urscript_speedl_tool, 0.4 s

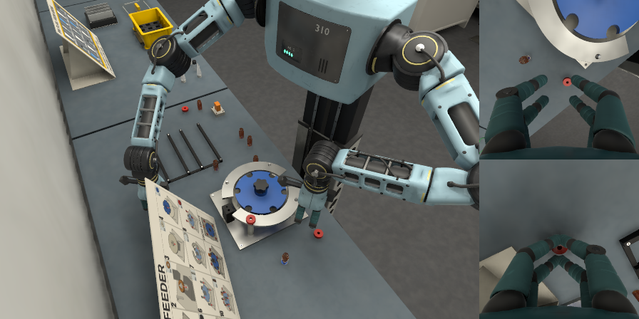R -271 876 568, 1 100 -1, 17 1 98, 0, tips 19 -2 130, 19 6 131, -19 3 130, -19 -5 130. L 167 769 466, 0 100 0, 36 0 93, 33, tips 19 25 131, 19 -25 131, -19 -24 131, -19 25 131. Base. Camera 1753, -1 76 65, 100 2 0

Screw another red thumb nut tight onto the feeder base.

speedl(in_tool([0.000, 0.000, 0.000, 0.00, 0.00, 0.00]), a=5) # right
rq_move(254) # right
set_thumb([0.000, 0.000, 0.000]) # right
set_index([0.000, 0.000, 0.000]) # right
set_middle([0.000, 0.000, 0.000]) # right
set_ring([0.000, 0.000, 0.000]) # right
speedl(in_tool([-0.058, 0.030, 0.043, 0.00, 0.00, -0.65]), a=5) # left
rq_move(178) # left
set_thumb([0.000, 0.000, 0.000]) # left
set_index([0.000, 0.000, 0.000]) # left
set_middle([0.000, 0.000, 0.000]) # left
set_ring([0.000, 0.000, 0.000]) # left
set_base([0.000, 0.000, 0.000])
